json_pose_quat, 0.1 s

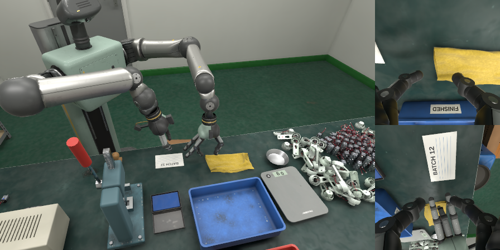R 542 -48 138, 23 21 -95, -63 78 2, 37, tips 0 -28 145, 23 103 129, 0 27 146, -23 102 129. L 673 59 58, 16 -18 -97, 78 62 2, 45, tips 0 32 145, 23 -103 129, 0 -30 147, -23 -98 133. Camera 941 -516 759, -42 63 -65, 83 55 0
{"right": {"position": [0.542, -0.048, 0.138], "rotation": [0.144, -0.330, 0.931, 0.061], "gripper": 0.037, "thumb": [0.000, -0.028, 0.145], "index": [0.023, 0.103, 0.129], "middle": [0.000, 0.027, 0.146], "ring": [-0.023, 0.102, 0.129]}, "left": {"position": [0.673, 0.059, 0.058], "rotation": [0.113, 0.432, 0.894, -0.046], "gripper": 0.045, "thumb": [0.000, 0.032, 0.145], "index": [0.023, -0.103, 0.129], "middle": [0.000, -0.030, 0.147], "ring": [-0.023, -0.098, 0.133]}}

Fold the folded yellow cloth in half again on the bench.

{"right": {"position": [0.542, -0.049, 0.138], "gripper": 0.038}, "left": {"position": [0.686, 0.060, 0.038], "rotation": [0.114, 0.438, 0.891, -0.044], "thumb": [0.000, 0.033, 0.145], "middle": [0.000, -0.031, 0.147], "ring": [-0.023, -0.102, 0.129]}}
